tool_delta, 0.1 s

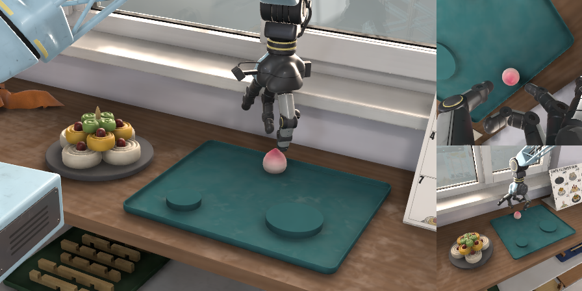R 137 615 1396, 0 100 0, -24 0 97, 65, tips 0 -45 176, 30 126 156, 0 43 178, -30 -25 119. Camera 716, 1 42 91, 100 -2 0

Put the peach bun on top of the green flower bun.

R497502520500499500499t500501500i500499501m500500500r500500500
